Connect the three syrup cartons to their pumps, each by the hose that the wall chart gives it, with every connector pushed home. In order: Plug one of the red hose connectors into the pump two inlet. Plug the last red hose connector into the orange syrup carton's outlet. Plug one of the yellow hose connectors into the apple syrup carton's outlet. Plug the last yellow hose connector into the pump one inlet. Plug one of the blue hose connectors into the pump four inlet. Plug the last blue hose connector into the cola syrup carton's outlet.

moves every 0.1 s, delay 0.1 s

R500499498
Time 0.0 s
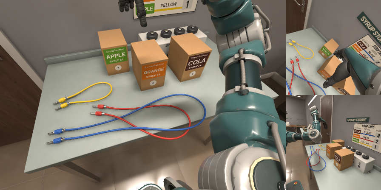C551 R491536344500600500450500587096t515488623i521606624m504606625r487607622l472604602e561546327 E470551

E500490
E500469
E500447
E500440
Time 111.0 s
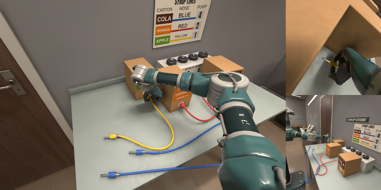C541 R508632383481598500591517539003t518534606i518559607m507545563r490542556l478542551e560565324 E476540

R495499509
R495500507
R496500506
R497499504
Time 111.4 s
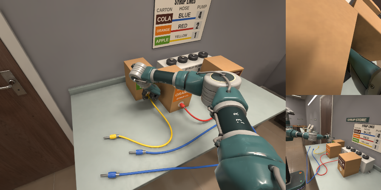C541 R506632387481598500591518538003t518534606i518559607m507545563r490542556l478542551e556566325 E476540

hold
hold
hold
R498499503502502500500
R496499507503504501500
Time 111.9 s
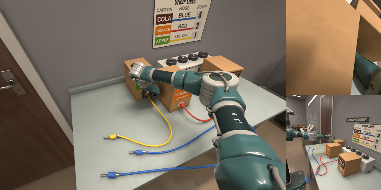C541 R506632388481598500591517538003t518534606i518559607m507545563r490542556l478542551e555566325 E476540

R494500508503505501500
R495499508504505501500
R496499507503504501500
R496499507503502499500
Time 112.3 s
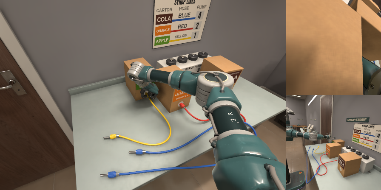C541 R505632391480598506593517533003t516534606i518559607m507545563r490542556l478542551e552566326 E476540

R496499507506501490500
R496499506509500480500
R496499507512500475500
R496498506511500477500
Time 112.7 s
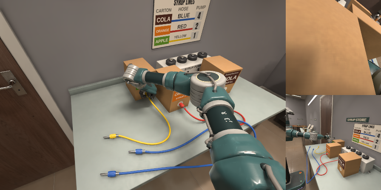C541 R505632394499599515595497532003t515534605i518559607m507545563r490542556l478542551e542567328 E476540

R496498505503500494500
R497499504494500514500
R498498503489499524500
R498498503490499523500
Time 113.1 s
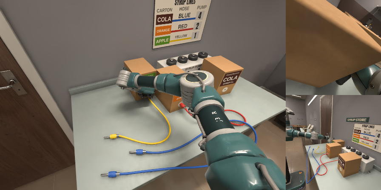C541 R504632394498599515595497531002t515534605i518559607m507545563r490542556l478542551e545567328 E476540

R497498503498500506500
R497499503506500486500
R496499503511500476500
R497498504511499477500
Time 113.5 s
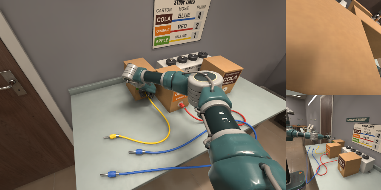C541 R504632395499599515595496532002t515534605i518559608m507545563r490542556l478542551e540567328 E476540

R498498504503499495500
R498498505494500514500t504519490i505478484r500501499
R498497506489500524500
R498498506489500525500
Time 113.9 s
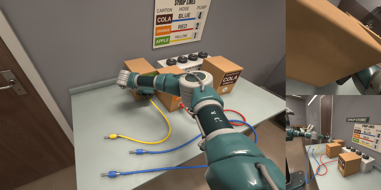C541 R504632395499599515595497532002t514535604i518560608m507545563r490542556l478542551e543567328 E476540

R497498505493499516500
R497498505498499507500t507520488i505479486
hold
hold
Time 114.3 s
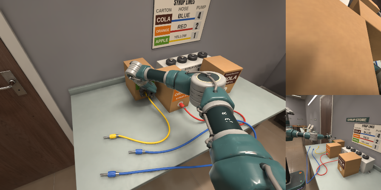C541 R503632395480598507594517531002t513534606i518559607m507545563r490543556l478542551e547567327 E476540

R499498500499498500500
R501497495498497500500
R501497494498496499500
R501498493498497499500
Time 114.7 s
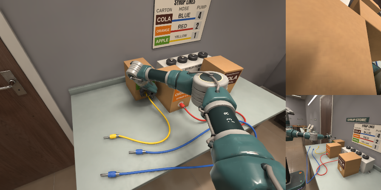C541 R504632394480598505593517533003t516534606i518559607m507545563r490543556l478542551e550566326 E476540

R501498493499498500500
hold
hold
R500498497t501517491i503484490
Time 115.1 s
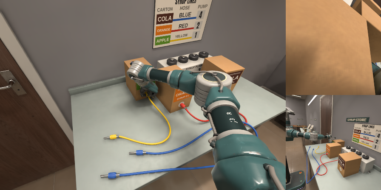C541 R504632392480598504592518535003t517534606i518559607m507545563r490543556l478542551e551566325 E476540

R499498499t500506497i501494497
Rt500499500i499500500
R500497498i499501500
R503489495t501498500
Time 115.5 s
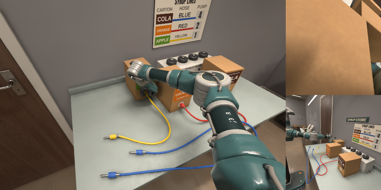C541 R504632393480598503592518535005t517532607i518560608m507545563r490543556l478542551e550566326 E476540

R503479491500500499500t500498499i500501499
R490472483501500497500t500494499i500505499m500500502r500499501l500499501
R474473476502500494500t499493500i499508500m500499506r500499502l500499504
R462476474502496494500r500499505l500499503
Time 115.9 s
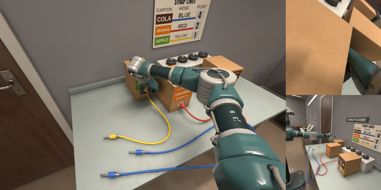C541 R501623388483598504592515535011t517528606i518564607m507545564r490542556l478541552e550562326 E476540

R458479475502492496500m500500506r500499504l501499506
R458479476501488497500m500500506r500499507
R458478476500487498500i500501500
R458478476500486498500r500499505l500500502
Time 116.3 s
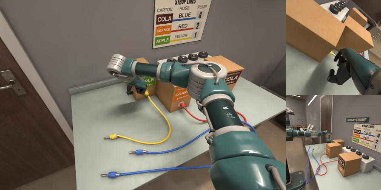C541 R485614378488599505588508547017t517524607i517569608m507544572r490541563l479540558e541557327 E476540

R458479475501485498500m500500502e478484500
R458478476501485499500e476479499
R457477476500485499500l500499501e474481498
R457477477500485499500
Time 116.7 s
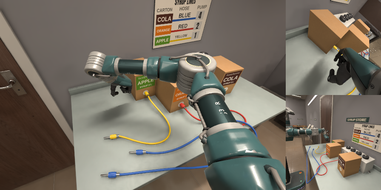C541 R467605369489599504576506565017t517524607i517570608m507544574r490540566l478540559e531550327 E476540

R457478477501485499500
R457478477501485499500e472481493
R457477476501486499500e471478491
R458477475501486500500e472480490
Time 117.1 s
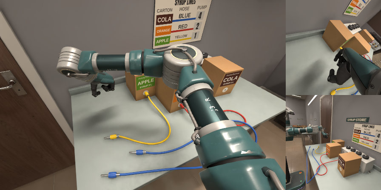C541 R449596359491600502560504580017t517524607i517570608m507544574r490540566l478539560e519542324 E476540

R459478475501485500500e474487491
R460478476501485499500e473490490
R459477475501485499500e471489488
R458478474501485500500
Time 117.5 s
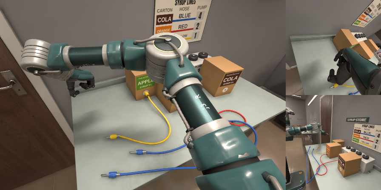C541 R432587350492600502541502591017t517524607i517570608m507544575r490540566l478539560e507537320 E476540

R458478475502485500500
R460480477501486500500
R462481478501487500500e473498485
R470487482501489500500e479502489
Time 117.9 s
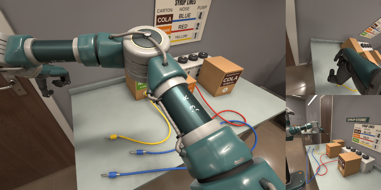C541 R415578340492600501521501598017t517524607i517570608m507544575r490540566l478539560e496533314 E476540

R479492487500492500500
R490496493
R497498497500499501500
hold
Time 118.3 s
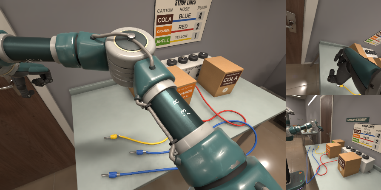C541 R407575336492600500512500599017t517524607i517570608m507544575r490540566l478539560e492533311 E476540

hold
hold
hold
R501500498
R502501498
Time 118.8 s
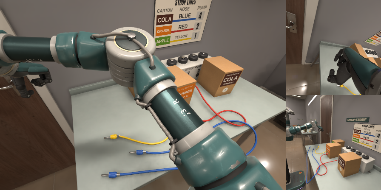C541 R407575336491600501512500599017t517524607i517570608m507544575r490540566l478539560e492533312 E476540

hold
hold
hold
B500499500
R500499499 B498495502
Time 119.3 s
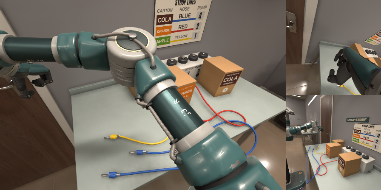C541 R408575336491600501512500599017t517524607i517570608m507544575r490540566l478539560e493534312 E476540

B496488505
B494479509
B492470513
B490462516
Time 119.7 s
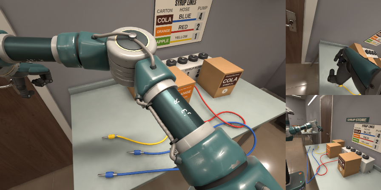C541 R408575336492600501512500599017t517524607i517570608m507544575r490540566l478539560e494533312 E476540

B488456519
B486450521
B485446523
R501500499 B484442525
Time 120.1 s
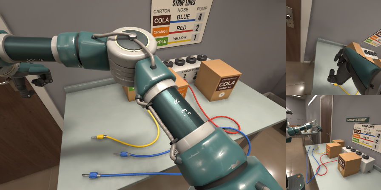C541 R408575336491600501512500599017t517524607i517570608m507544575r490540566l478539560e493533312 E476540

B484440526
B483439526
B484440526
B484441525
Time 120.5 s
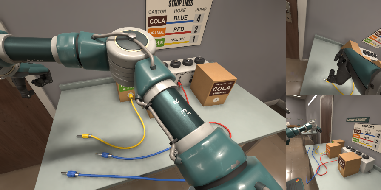C541 R407575336491600501512500599017t517524607i517570608m507544575r490540566l478539560e492534312 E476540

B485444524
B486449522
B488455520
B489461517
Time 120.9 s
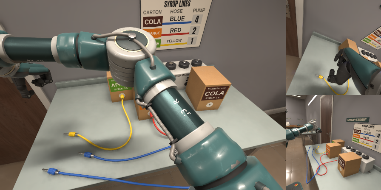C541 R407575336491600501512500599017t517524607i517570608m507544575r490540566l478539560e492534312 E476540

B491468513
B493476510
B496485507
B498493503
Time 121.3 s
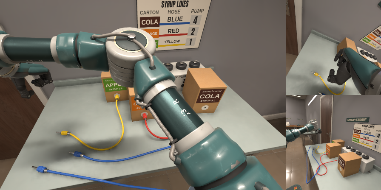C541 R407575336491600501512500599017t517524607i517570608m507544575r490540566l478539560e491534311 E476540

hold
hold
hold
hold
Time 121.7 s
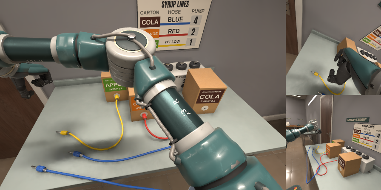C541 R408575336491600501512500599017t517524607i517570608m507544575r490540566l478539560e493534312 E476540

R501511498
R500524497
R499538497
R499545497
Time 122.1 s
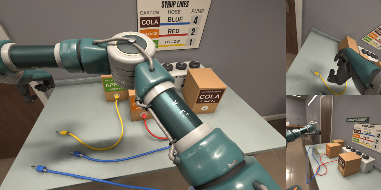C541 R407584335491600501512500599017t517524607i517570608m507544575r490540566l478539560e492538313 E476540

R501550497e500533508
R502550496e500538508
R502551496e500542506
R502551496
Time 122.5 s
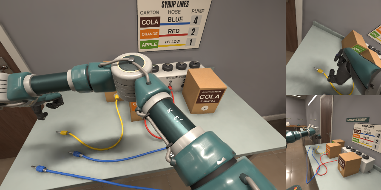C541 R408606334491600501512500599017t517524607i517570608m507544575r490540566l478539560e492553316 E476540

R502549496
R501544497
R500534498e500539498
R500523499
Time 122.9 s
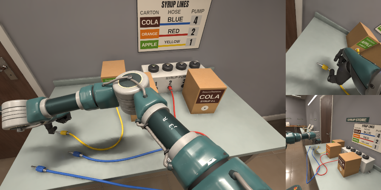C541 R408624333491600501512500599017t517524607i517570608m507544575r490540566l478539560e492566316 E476540

R501512500
hold
hold
hold
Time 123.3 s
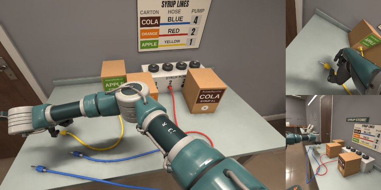C541 R408627333491600501512500599017t517524607i517570608m507544575r490540566l478539560e492569316 E476540

hold
hold
hold
R499499500
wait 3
R499503492501498500500t500495500i499505500
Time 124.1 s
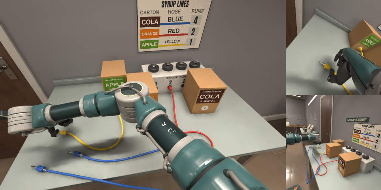C541 R408627334491600501512500599017t517524607i517570608m507544575r490540566l478539560e492569316 E476540

R498507486501497500500t499489503i498511503
R497511486500497500500t498485511i498516512
R497512490t499485515i499516517
R499514495t501490514
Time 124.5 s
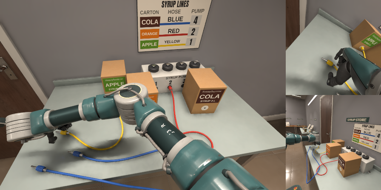C541 R407631329491600501508500600040t515510617i515587620m507544575r490540566l478539560e491571315 E476540

R500514499t501495508e500515497
R501510507t501499503e503518498
R501506514t501499501e503512499
R501502518
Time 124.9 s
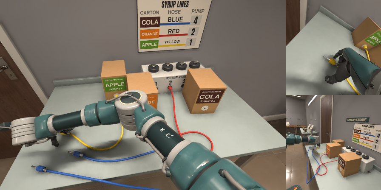C541 R407636332491600501508500600047t516505625i515590625m507544575r490540566l478539560e492577314 E476540

R501500516t499499500
R501500510
hold
hold
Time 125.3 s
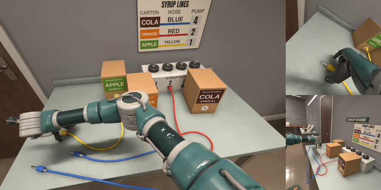C541 R407636337491600501508500600048t516504625i515590625m507544575r490540566l478539560e492577315 E476540

hold
R500499498t500502497i500495492
Rt500508490i500489484
R500499496t500511483i501489483
R500500495t500509485i501490489
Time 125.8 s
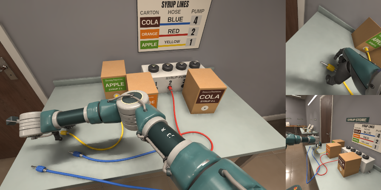C541 R407636336491600501508500600034t516512616i515579611m507544575r490540566l478539560e492577315 E476540

R500501495t500510490i501490496
R500503496t500505498i500500499
R500505497t501507498i501495498m500500498r500500499l501501499
R500508498t500500499i500498500m499500500r499500500l501500500
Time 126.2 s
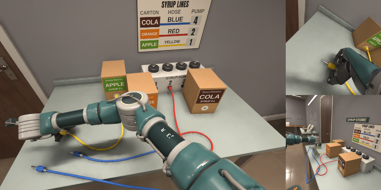C541 R407637335491600501508500600023t516520607i517574607m507544574r490540566l479539560e492577314 E476540

R500508499t501502499
R501508499t500501500m500500501
R501506499
R500504499i500498500
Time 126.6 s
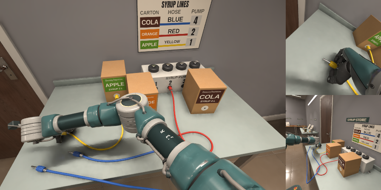C541 R407641335491600501508500600019t517523606i517570608m506544574r490540566l479539560e492579314 E476540

Rt501508498i502490497m500500498r500501498l500501498
Rt502515495i503485493m500500497r501500497l501500497
Rt500500501i499502501m500500501r501500500l500500501
R500500499i498508503l500500501
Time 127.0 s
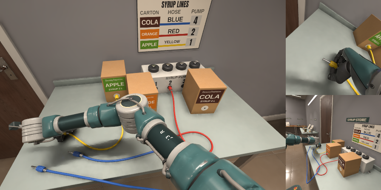C541 R407641335491600501508500600006t518531604i519561604m506544572r490540564l479539558e492579314 E476540

Rt499495502i499502503
Rt501506498i502490497m500500499r499501499l500500498
Rt501515494i503482492m500500497r500500497
Rt502521490i504479488r500500497l501500497
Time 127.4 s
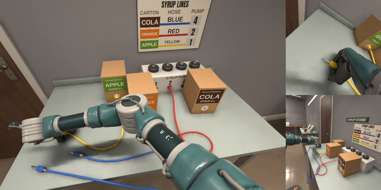C541 R407641335491600501508500600005t517531605i519559605m506544572r490540564l479539558e492579314 E476540

Rt502519491i503483491m500500497r500500497
Rt503519491m500500497r500500497l501501497
Rt503519491i503481490m500500497r500500497
Ri503481488m500500497r500500497l500500498
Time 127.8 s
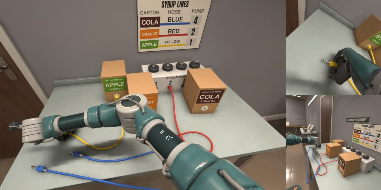C541 R407641335491600501508500600003t517533605i520559606m506544569r490540561l479540555e492579314 E476540

Rm500500497r500500497l500500498
hold
Rt503518489i504480487m500500497r499501498l500501498
hold
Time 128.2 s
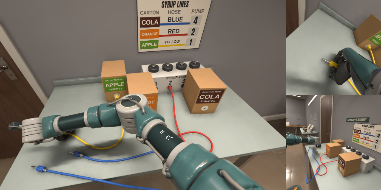C541 R407641335491600501508500600003t518533605i519559607m506544565r490540558l479540553e492579314 E476540

hold
Rm500501498r500501499l500501499
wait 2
Rr500501499
hold
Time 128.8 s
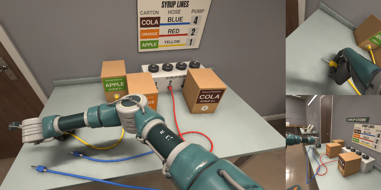C541 R407641335491600501508500600003t518534605i519559607m506545562r490542556l478542551e492579314 E476540

hold
R500488499499501500500
R500474499498503500500
R501458499497506500500
R504449500496507500500
